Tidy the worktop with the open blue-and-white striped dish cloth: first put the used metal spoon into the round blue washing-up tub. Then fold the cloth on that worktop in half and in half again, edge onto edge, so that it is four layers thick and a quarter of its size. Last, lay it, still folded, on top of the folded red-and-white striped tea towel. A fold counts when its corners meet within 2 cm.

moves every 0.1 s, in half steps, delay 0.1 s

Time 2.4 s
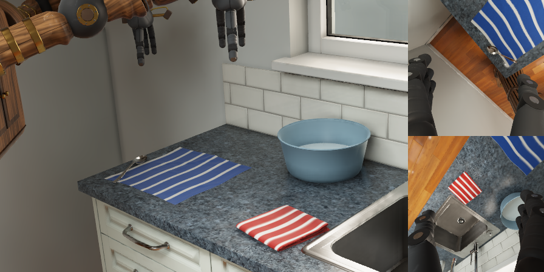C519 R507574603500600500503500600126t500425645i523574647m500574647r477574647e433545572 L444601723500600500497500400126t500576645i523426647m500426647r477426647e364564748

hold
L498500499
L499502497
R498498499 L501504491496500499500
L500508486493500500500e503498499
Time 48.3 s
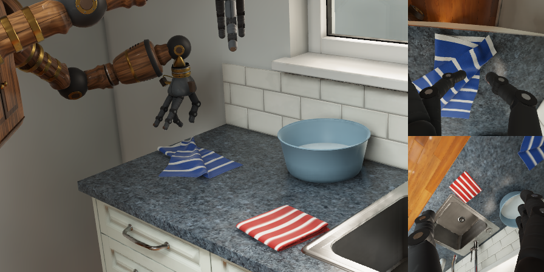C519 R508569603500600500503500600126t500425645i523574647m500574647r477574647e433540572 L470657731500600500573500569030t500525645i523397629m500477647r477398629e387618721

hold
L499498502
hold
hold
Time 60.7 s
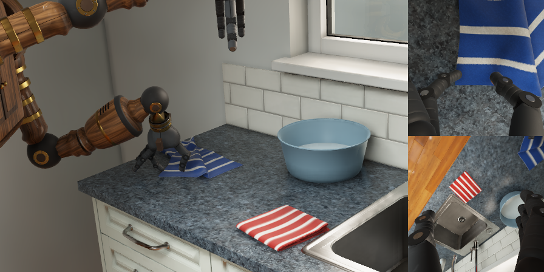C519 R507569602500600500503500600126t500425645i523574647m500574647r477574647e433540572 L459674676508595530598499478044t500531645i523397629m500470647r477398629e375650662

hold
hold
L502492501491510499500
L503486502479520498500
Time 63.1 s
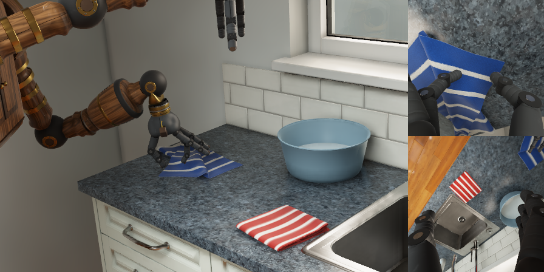C519 R507569602500600500503500600126t500425645i523574647m500574647r477574647e433541572 L461670677513599499401513510044t500531645i523397629m500470647r477398629e375645688

L502516501488514518500
L503518502485502522500
L502516501488500518500
L500508500492500509500
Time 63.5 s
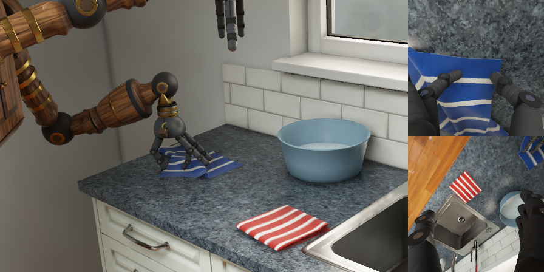C519 R507569602500600500503500600126t500425645i523574647m500574647r477574647e433541572 L462673677500600490402502522044t500531645i523397629m500470647r477398629e380643689

R498498499
hold
L497498501
hold
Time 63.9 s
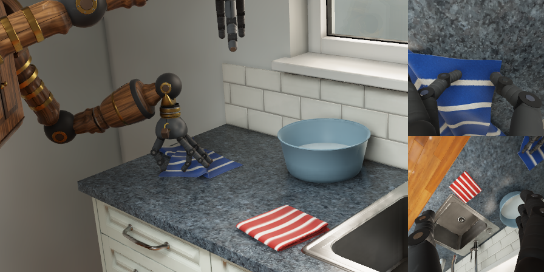C519 R507569603500600500502500600126t500425645i523574647m500574647r477574647e433540572 L461674677497599488402500522044t500531645i523397629m500470647r477398629e381642690

R500500500 L500500500
R504502498 L507500497
L508502496
hold
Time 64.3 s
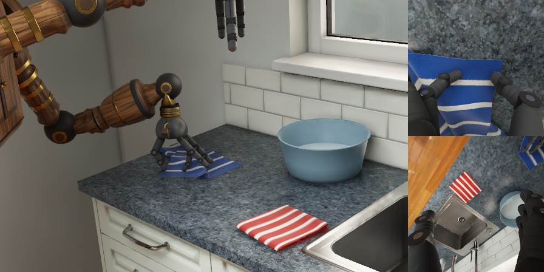C519 R508569603500600500503500600126t500425645i523574647m500574647r477574647e433540572 L462674677498599488402500522044t500531645i523397629m500470647r477398629e381642689

hold
L496498502
hold
L496500502
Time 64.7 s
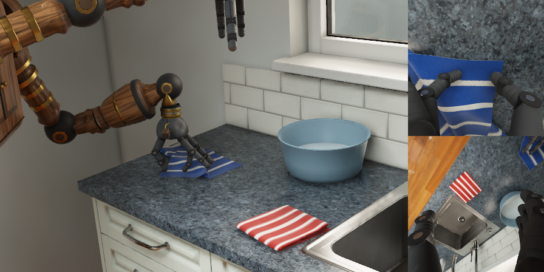C519 R507569602500600500503500600126t500425645i523574647m500574647r477574647e433540572 L462674677498599488402500522044t500531645i523397629m500470647r477398629e382642689

L493502503
L493504503
L496506502
L499506502
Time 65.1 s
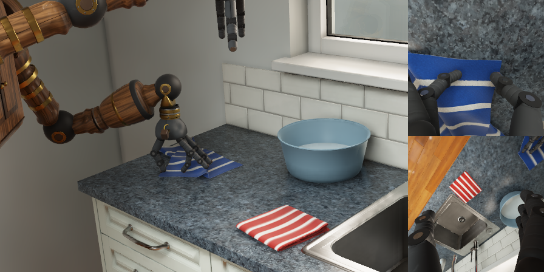C519 R507569602500600500503500600126t500425645i523574647m500574647r477574647e433540572 L461675678497599488402500522044t500531645i523397629m500470647r477398629e381642690

L500508500
L500510500
L500498500
hold
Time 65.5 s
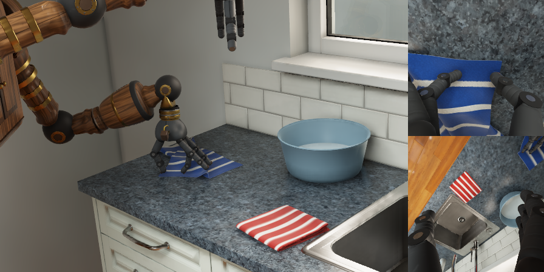C519 R507569602500600500503500600126t500425645i523574647m500574647r477574647e433540572 L461676678497599488402500522043t500531645i523397629m500470647r477398629e381642690

hold
hold
hold
hold
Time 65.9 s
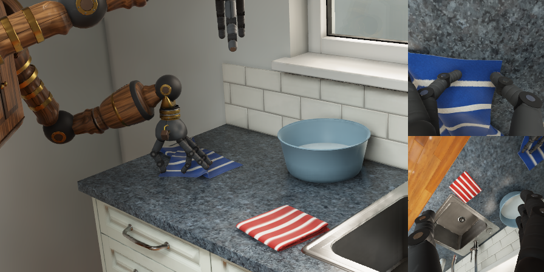C519 R507569603500600500503500600126t500425645i523574647m500574647r477574647e433540572 L461675678497599488402500522044t500532645i523397629m500470647r477398629e381642690

L500504500
L500506500
hold
hold
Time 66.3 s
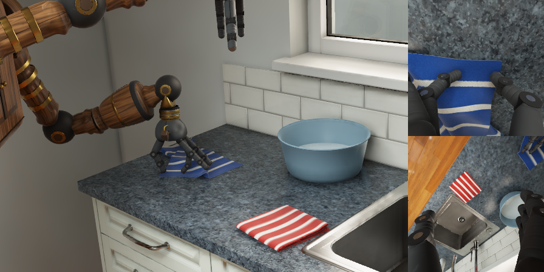C519 R507569602500600500503500600126t500425645i523574647m500574647r477574647e433540572 L461676678497599488402500522044t500532645i523397629m500470647r477398629e381642690

Lt500495500m500505500
L503504499
L506504499m500505500
L506504499t500495500m500505500
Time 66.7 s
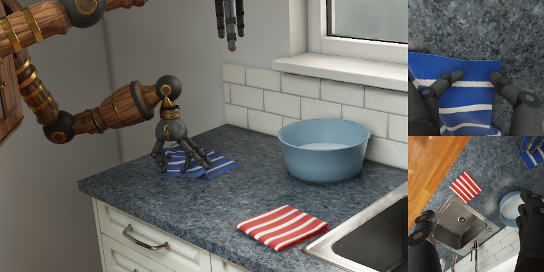C519 R507569602500600500503500600126t500425645i523574647m500574647r477574647e433540572 L461676678497599488402500522038t500529645i523397629m500474647r477398629e381642689

L507504497t500495500m500505500
L508504498500500500500t500495500m500505500
L507504497t500495500m500505500
L506504499t500495500m500505500
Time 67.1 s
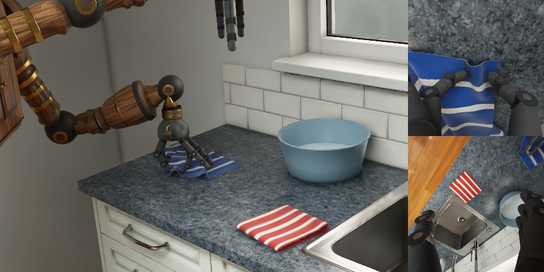C519 R507569602500600500503500600126t500425645i523574647m500574647r477574647e433540572 L463676677497599488402500522028t500525645i523397629m500479647r477398629e382642688

L506504499t500495500m500505500
L506504499t500495500m500505500
L505504496m500504500
L507504497t500496500m500504500
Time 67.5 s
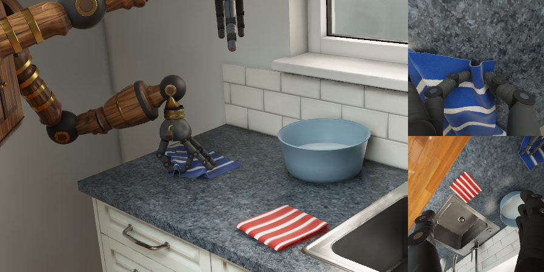C519 R507569602500600500503500600126t500425645i523574647m500574647r477574647e433541572 L464676677497599488402499522017t500520645i523397629m500485646r477398629e384642688

L507504500t500496500m500504500
L507504500t500496500m500504500
L506504499t500496500m500504500
L506506499t500496500m500504500
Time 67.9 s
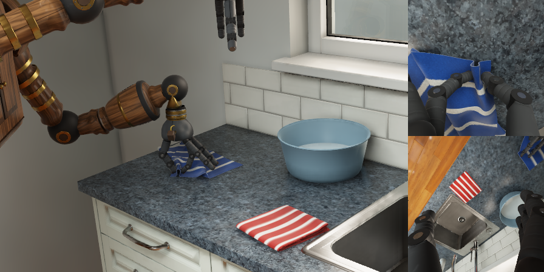C519 R507569603500600500503500600126t500425645i523574647m500574647r477574647e432538572 L465676677497599488402500522009t500516644i523397629m500490646r477398629e385642687

L504506498m500504500
Lt500497501m500504501
L502504497t500497501m500504501
R501500498 Lt500497501m500504501
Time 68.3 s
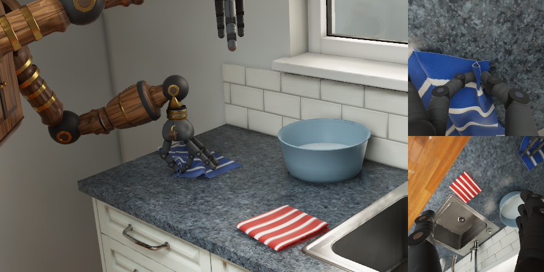C519 R507569603500600500503500600126t500425645i523574647m500574647r477574647e432539572 L466676677497599488402500522001t500513644i523397629m500494647r477398629e386642686

L501506498t500495500m500505500
Lt500498499m500503498
Lt500494498i500502502m500509496r500502502
L502488501501498496500t500490496i500505505m500514493r500506505
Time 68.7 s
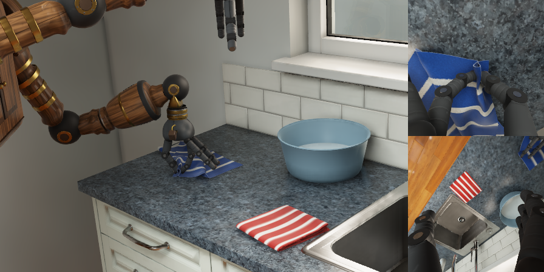C519 R507569602500600500503500600126t500425645i523574647m500574647r477574647e433540572 L466675677497599488402500522000t500513645i523397629m500495647r477398629e386642686

L506466502502492487500i500508506
L509448504502488479500i500507506r500506505
R497498501 L509438504500486478500t500493497i500506505m500511495r500506505
L515436506501482481500t500495498i500507505m500508497r500507505
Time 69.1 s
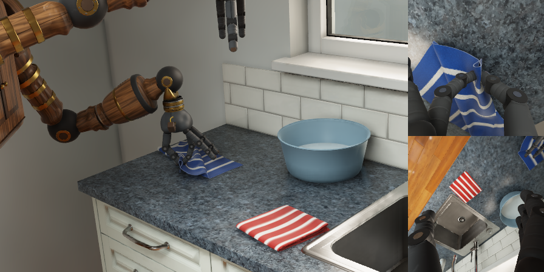C519 R508569602500600500503500600126t500425645i523574647m500574647r477574647e433540572 L468667677509599490402510515000t500512645i523404635m500496647r477404634e384641689

L526436508498478484500i500502501r500504503
L538438509493472488500i500499499r500500499
L547444510490468493500i500499499r500500499
R500500500 L550454512491466499500i500502501r500501500
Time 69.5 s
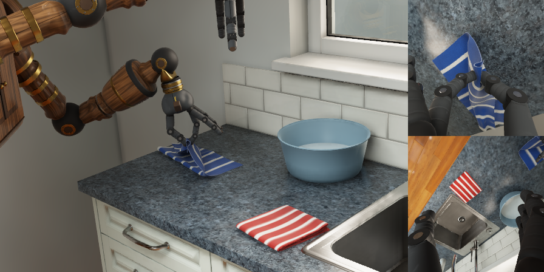C519 R508569602500600500503500600126t500425645i523574647m500574647r477574647e433540572 L475653679521597490402521496000t500513645i523407637m500495647r477408638e387638694

L550464515494464501500i500502501r500502501
R498498499 L553480514498464506500i500502501
R499500497 L560496511499466512500
L563510514503468514500t500494498
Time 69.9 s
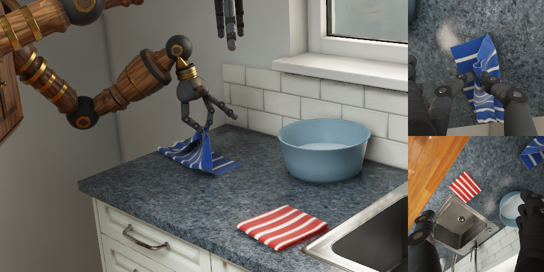C519 R507568603500600500503500600126t500425645i523574647m500574647r477574647e432539572 L487647683520598492407517468000t500513645i523410639m500495647r477410638e399633691

L561518517506470516500i500501501m500510496r500502501
L555526515505472518500t500493497i500503502m500511495r500504502
R497498501 L549536514505474518500t500492497i500506503m500512495r500504503
R496498502 L539544514504478515500t500491497i500506503m500513494r500504503
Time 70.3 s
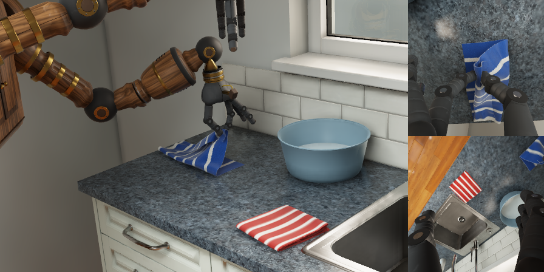C519 R508569602500600500503500600126t500425645i523574647m500574647r477574647e433541572 L500652686508600498415506448000t500513645i523412640m500496647r477412639e414625682

L528548509502484511500t500490496i500506503m500514493r500505503
L518540505503490507500i500506503r500507504
L508518503r500506503
Lt500492497i500504502m500512494r500505502
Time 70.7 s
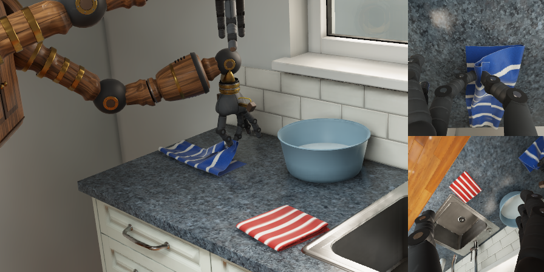C519 R508569603500600500503500600126t500425645i523574647m500574647r477574647e433540572 L506661688499600500421500439000t500512646i523419643m500496647r477418643e422618678

L497498501t500494498i500499500m500509496r500501500
R498498499 Lt500495498i500495498m500508497r500495498
Li500493496r500492496
Li500493496r500492496
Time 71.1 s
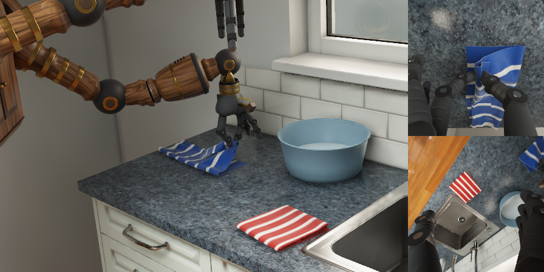C519 R507569603500600500503500600126t500425645i523574647m500574647r477574647e433539572 L506661688500600500421500439000t500513646i523418643m500496648r477418643e422619678

Li500494497r500495497
Li500496498r500496498
L496498502
Li500499499r500498499
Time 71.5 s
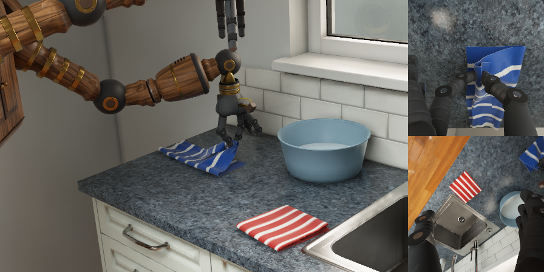C519 R508569603500600500503500600126t500425645i523574647m500574647r477574647e433539572 L506661688500600500421500439000t500513646i523411640m500496648r477411640e422619678

hold
hold
L507514500500496500500
L514526500499492502500
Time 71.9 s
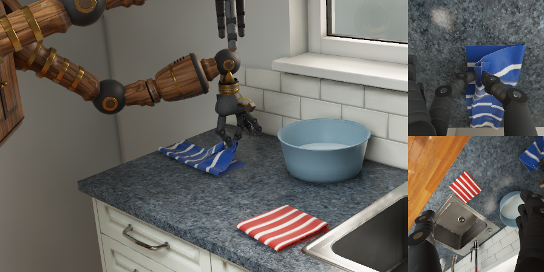C519 R507569603500600500503500600126t500425645i523574647m500574647r477574647e433539572 L506662688500600501421501439000t500513646i523410639m500496648r477410639e422619678

L516530501497490501500
L516530501498492499500t500494498m500508496
L512528501501494498500
L509524501501496498500
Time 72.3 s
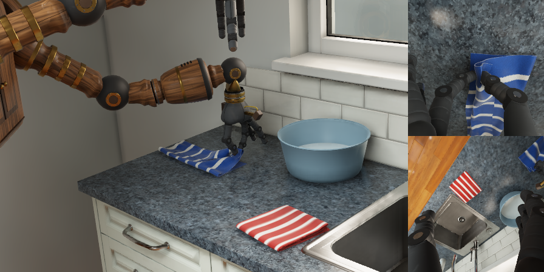C519 R508569603500600500503500600126t500425645i523574647m500574647r477574647e432539572 L509669688499600499425499434000t500513646i523410639m500496648r477410639e424616677

L504524501
L504520501500498500500
L502512501
hold
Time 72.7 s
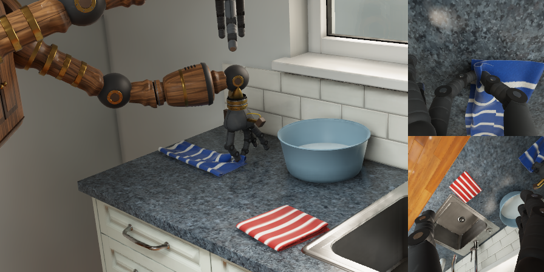C519 R507569603500600500503500600126t500425645i523574647m500574647r477574647e432539572 L511674689499600500426499432000t500512646i523410639m500495648r477410639e426614676

hold
hold
hold
L502498501t500496498i500498499m500505497r500498498
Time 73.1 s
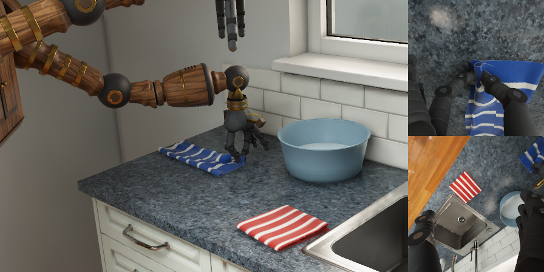C519 R507569603500600500503500600126t500425645i523574647m500574647r477574647e432539572 L510674689500600500426499432000t500512646i523410639m500495648r477410639e426614676

L503498502t500502499i500493495m500496499r500493495
L505498503t500508499i500489492m500486499r500489491
L504500505t500510500i500489492m500484500r500489492
L504500505t500509500
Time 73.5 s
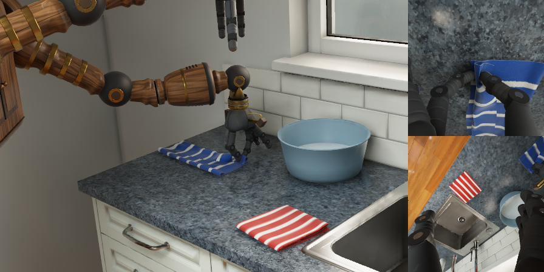C519 R508569603500600500503500600126t500425645i523574647m500574647r477574647e432539572 L511674689500600500426499432009t500515645i523402633m500489647r477403633e427613676

L504498505m500493500
L506498506r500499499
L507498507i500498498
L512498511
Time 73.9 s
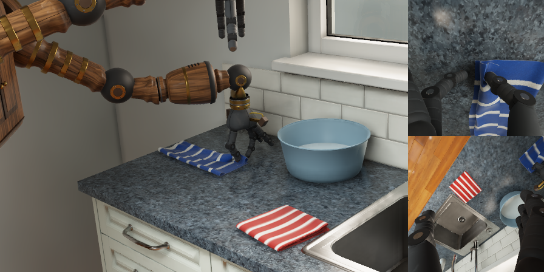C519 R507569603500600500503500600126t500425645i523574647m500574647r477574647e432539572 L513674691500600500426499432025t500522645i523399631m500479647r477398629e428611677

L517496514
L516490516
L514482515
L509464508
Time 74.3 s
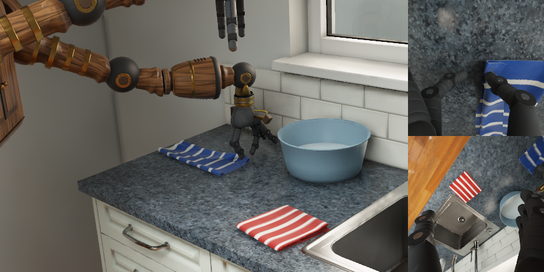C519 R508569603500600500503500600126t500425645i523574647m500574647r477574647e432539572 L516673694499600500426499432026t500523645i523399631m500479647r477397629e432603677

L498452499
L482452488
L469456479
L459460472
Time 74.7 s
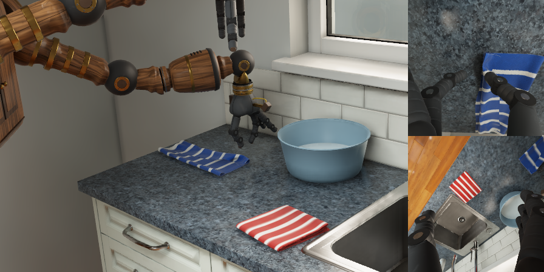C519 R508569603500600500503500600126t500425645i523574647m500574647r477574647e432539572 L514663693500600500426500432026t500523645i523399631m500479647r477397629e431606678

L451462465
L461474471
L483490489
L497498498
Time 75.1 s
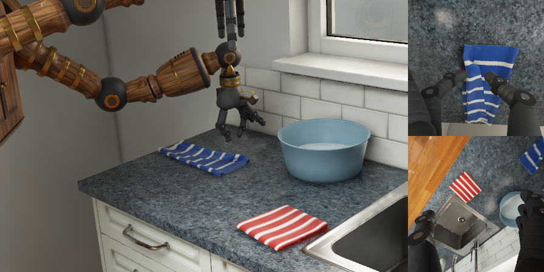C519 R507569602500600500503500600126t500425645i523574647m500574647r477574647e432539572 L506656687500600500426500432026t500523645i523399631m500479647r477397629e423617678

hold
Lt500498500i500499498m500502500
L502514497501508498500t500490500m500510500
L506534492503518495500t500496499i500499499m500507498r500501501
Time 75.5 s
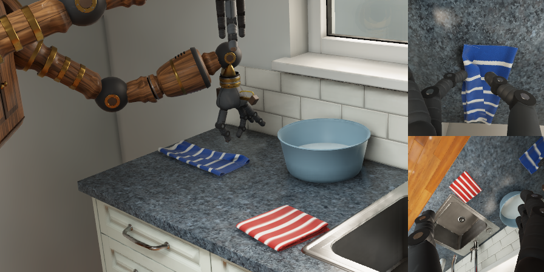C519 R508569603500600500503500600126t500425645i523574647m500574647r477574647e432539572 L506657687500600500426500433025t500522645i523400631m500480647r477397629e423617678

L506546487504522493500t500499500i500497497m500501500r500500501
L508548488504522493500t500495500m500504500
L506542492503516495500t500491497i500498498m500512496r500502502
L502534497501508498500t500499500i500497497m500500501r500501501
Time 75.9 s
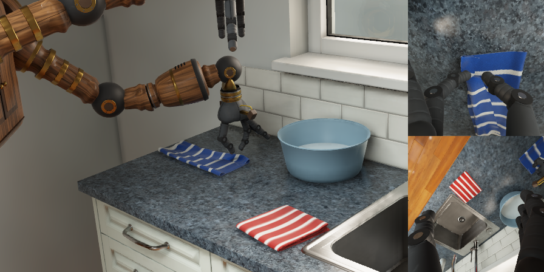C519 R507569602500600500503500600126t500425645i523574647m500574647r477574647e432539572 L508667684504600502416505446013t500517645i523401633m500486646r477398630e421620675

L501528498500504500500t500498499i500496496m500502499r500499499
L501524498t500492497i500498498m500511495r500501501
L498514499t500499501i500495496m500500501r500499499
L498504499t500496499i500497497m500507498r500500499
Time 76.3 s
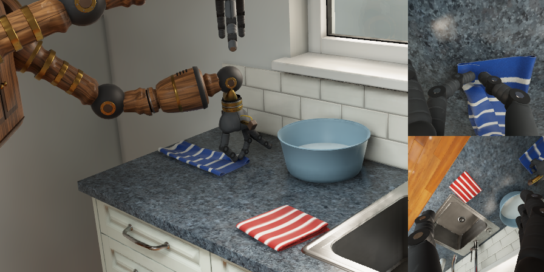C519 R507569603500600500503500600126t500425645i523574647m500574647r477574647e432539572 L508673684504600503415505448000t500511643i523403634m500495643r477399631e421621674

Lt500504502i500496496m500494503r500499499
Lt500502502i500496496r500497497
Li500496496
L498500499501500498500i500496496
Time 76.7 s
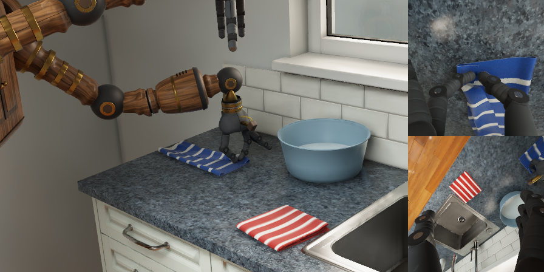C519 R507569603500600500503500600126t500425645i523574647m500574647r477574647e432539572 L508673684505600503415505448004t500513645i523402633m500491646r477400632e421621674

L498502499
L497504501
L499506502
L500506500
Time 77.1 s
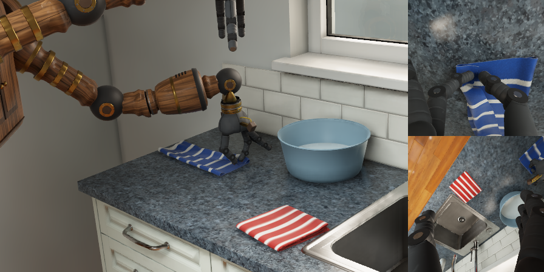C519 R507569602500600500503500600126t500425645i523574647m500574647r477574647e432539572 L508674684505600503415506448006t500513645i523403634m500489646r477400631e420622674

L500506500i500496496
L500506500
L498506499
L498506499
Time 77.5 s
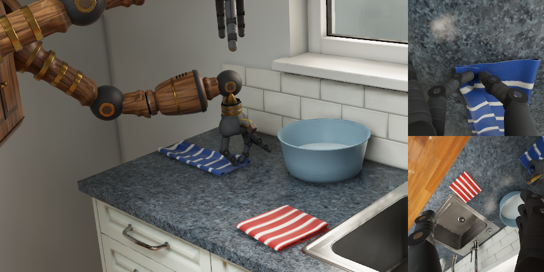C519 R507569602500600500503500600126t500425645i523574647m500574647r477574647e432539572 L508675684505600503415506448006t500513645i523403634m500489646r477400631e420622674

L500508500t500500499i500496497
L500500500
hold
Lt500501500i500496496
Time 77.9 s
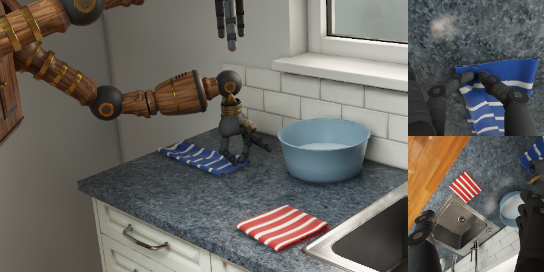C519 R507569602500600500503500600126t500425645i523574647m500574647r477574647e432539572 L508675684505600503415506448005t500512644i523401633m500489646r477400631e420622674

hold
Lt500500501i500496497
hold
Lt500500501m500500501
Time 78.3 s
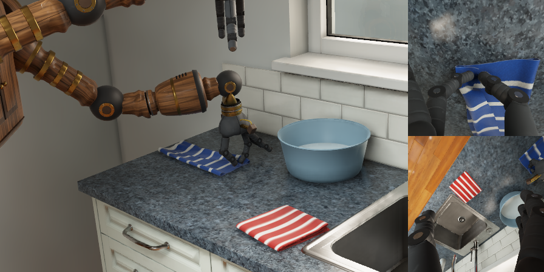C519 R507569602500600500503500600126t500425645i523574647m500574647r477574647e432539572 L508675684505600503415506448006t500513645i523400631m500489646r477400631e420622674

Li500499499
L500502500
hold
hold
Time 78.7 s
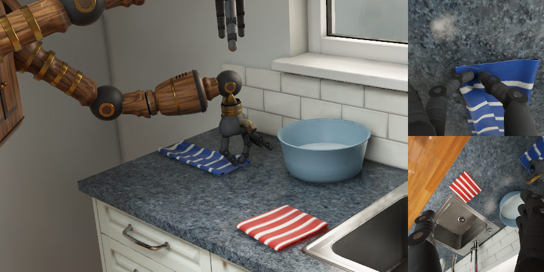C519 R507569602500600500503500600126t500425645i523574647m500574647r477574647e432539572 L508675684505600503415506448005t500512645i523398629m500489647r477400631e420622674

hold
Lt500505500m500495499
L503504502t500509500m500492499
L505506503499500502500t500510500m500491499
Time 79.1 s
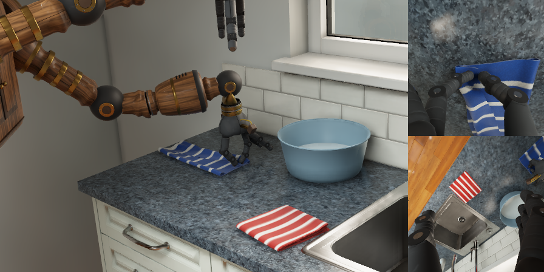C519 R507569602500600500503500600126t500425645i523574647m500574647r477574647e432539572 L508675684505600503415506448007t500513645i523398629m500488646r477400631e420622674

L507506504498500503500m500492500
L507506504t500508501
Lt500503501m500498501r500498498
Lt500495499i500502502m500508498r500499499
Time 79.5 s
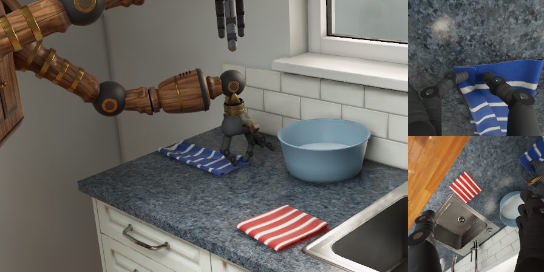C519 R507569602500600500503500600126t500425645i523574647m500574647r477574647e432539572 L510676685504600502415504448022t500520644i523398629m500480646r477400631e422619674

Lt500487496i500506505m500520493r500502501
Lt500480492m500529486r500504503
Lt500484494i500506505m500521490r500506504
Lt500508504i500502501m500487506r500501500
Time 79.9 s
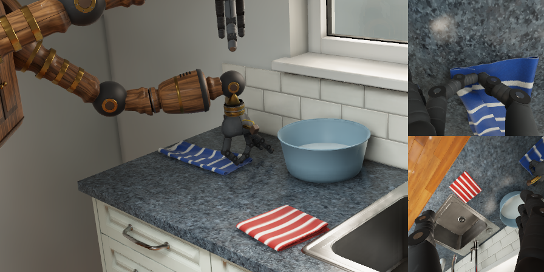C519 R507569602500600500503500600126t500425645i523574647m500574647r477574647e432539572 L510676685504600502415504448000t500509641i523403634m500497640r477406636e422619674

Lt500512505i500494495r500490492
Lt500513505r500487490
Lt500513504
Lt500511503m500496501r500496497
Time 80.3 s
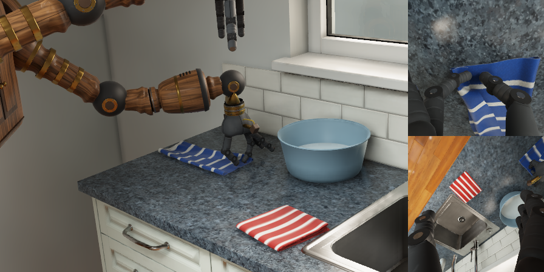C519 R507569602500600500503500600126t500425645i523574647m500574647r477574647e432539572 L510676685504600502415505448013t500515644i523398630m500485646r477401632e423619674

Lt500510503m500498501r500497497
L497506501r500498498
Lt500508502
Lt500507502
